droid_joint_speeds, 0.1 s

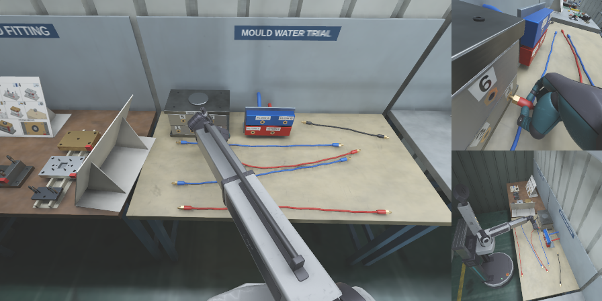R joints -24 81 252 -35 -74 131, 810 225 37, 42 18 -89, 4 -98 -18, 0, tips 18 34 106, 19 59 103, 7 32 69, -8 29 64, -17 31 56. Torso joints 695. Base. Camera 32 174 822, 66 1 -75, 2 -100 0

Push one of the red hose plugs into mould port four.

[0.02, 0.00, 0.007, 0.00, 0.07, -0.09, 1.00, 0.000, 0.000, 0.000, 0.000, 0.000, 0.000, 0.000, 0.000, 0.000, 0.000, 0.000, 0.000, 0.000, 0.000, 0.000, 0.000, 0.000, 0.000, 0.00]
